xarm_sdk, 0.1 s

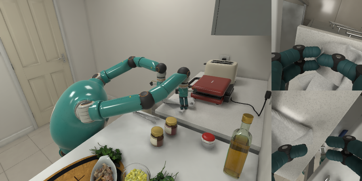R 660 -147 74, 4 0 -100, -17 -99 -1, 27, tips 0 -22 129, 12 21 131, -12 21 131. L 553 -13 72, 0 0 -100, 56 83 0, 0, tips 0 9 129, 12 -3 130, -12 -3 130. Camera 304 -970 614, 6 90 -43, 99 -10 -7
right.set_servo_cartesian([660.1, -147.1, 73.7, -179.4, -2.0, -9.6])
right.set_gripper_position(179)
right.move_thumb(0.0, -22.4, 129.4)
right.move_index(11.5, 21.4, 130.7)
right.move_middle(-11.5, 21.2, 130.9)
left.set_servo_cartesian([552.6, -13.4, 71.6, 179.9, 0.1, 146.3])
left.set_gripper_position(0)
left.move_thumb(0.0, 8.7, 128.9)
left.move_index(11.5, -2.7, 130.3)
left.move_middle(-11.5, -2.7, 130.5)

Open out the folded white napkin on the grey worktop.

right.set_servo_cartesian([654.2, -128.4, 54.7, -179.1, -0.2, -9.6])
right.set_gripper_position(180)
right.move_thumb(0.0, -22.4, 128.9)
right.move_index(11.5, 21.5, 131.0)
right.move_middle(-11.5, 21.4, 130.7)
left.set_servo_cartesian([542.4, -1.2, 74.2, 180.1, -0.1, 142.8])
left.move_thumb(0.0, 1.6, 124.6)
left.move_index(11.5, 3.1, 127.0)
left.move_middle(-11.5, 2.5, 127.6)
